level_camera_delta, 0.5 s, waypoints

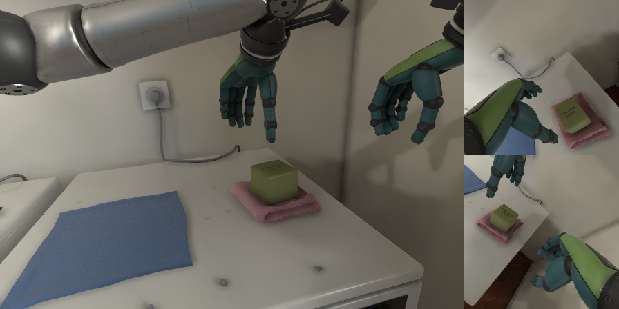R 259 112 391, -1 100 1, -37 -1 93, 42, tips 15 18 124, 21 76 125, 4 75 125, -13 76 122, -27 78 109. L 38 105 449, 2 100 7, 34 6 -94, 90, tips 15 6 124, 21 -100 125, 4 -99 125, -13 -100 121, -28 -100 105. Camera 269, -2 33 94, 100 6 0

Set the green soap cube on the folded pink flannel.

R500500500500500500499t500500500i500500499m500499500r500500500l499499500 L410466474500500501501t500500500m500500500r500500500l500500500
